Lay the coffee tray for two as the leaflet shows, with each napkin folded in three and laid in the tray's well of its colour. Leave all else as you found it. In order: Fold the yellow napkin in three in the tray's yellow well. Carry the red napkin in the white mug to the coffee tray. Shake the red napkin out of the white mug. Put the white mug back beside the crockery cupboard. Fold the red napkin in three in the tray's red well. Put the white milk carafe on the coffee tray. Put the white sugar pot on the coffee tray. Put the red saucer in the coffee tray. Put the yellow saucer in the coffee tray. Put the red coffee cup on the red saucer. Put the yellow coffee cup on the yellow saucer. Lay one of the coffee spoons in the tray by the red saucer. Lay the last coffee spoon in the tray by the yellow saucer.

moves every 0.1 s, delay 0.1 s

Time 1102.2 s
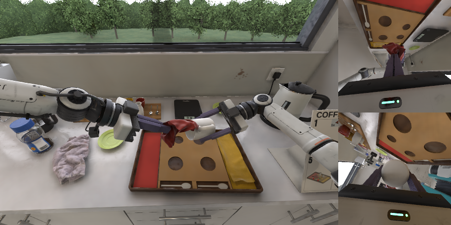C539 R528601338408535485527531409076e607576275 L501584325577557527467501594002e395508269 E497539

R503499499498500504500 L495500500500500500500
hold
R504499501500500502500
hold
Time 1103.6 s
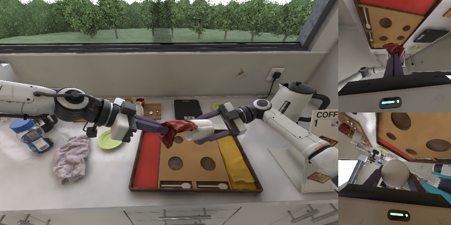C539 R527601337406532486525531408076e607577274 L499585324578557526467501595002e394508268 E497539

hold
hold
hold
R505498501500499502490 L495497500
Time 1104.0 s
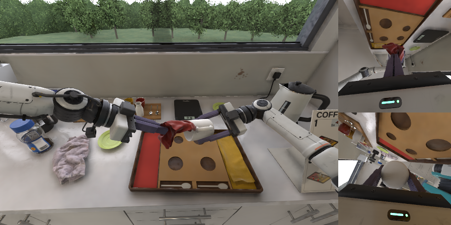C539 R528601337406532486525531408075e608577274 L498585324577557527467501594002e393509267 E497539

R501497500500499502490 L496498499
R499497500500500501490 L497499499
L497500499
R500499500 L497500499
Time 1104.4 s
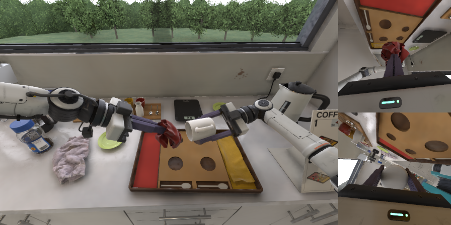C539 R529601338406531485525531408076e607577275 L497584324578557527467501594002e391509266 E497539

L497500499
hold
hold
hold
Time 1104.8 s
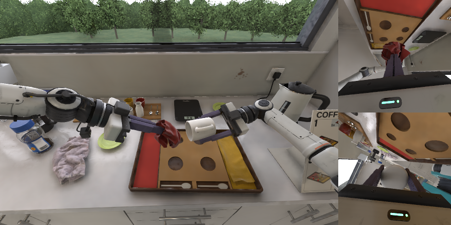C539 R529601338406531485525531408076e607577275 L496584324578557527467501594002e391509265 E497539

hold
hold
hold
hold
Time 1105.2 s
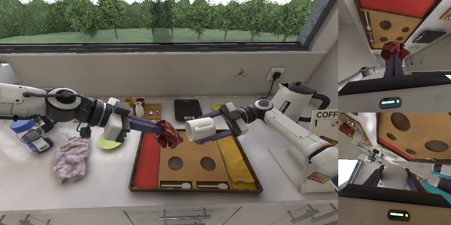C539 R529601338406531485525531408076e607577275 L496584324577557527467501594002e391509265 E497539

hold
hold
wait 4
R500498500502500501500 L501502500
R501496500504500502500 L502505501500501501500
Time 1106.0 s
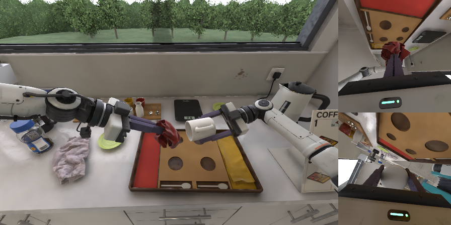C539 R529601338406531485525531408076e608577274 L496584324577557527467501594002e391509265 E497539

R502493501508500503500 L503508502
R503490501511500504500 L504511503500500502500
R503489501513501505500 L505513504499500503500
R503488502514501505500 L506514504499500503500
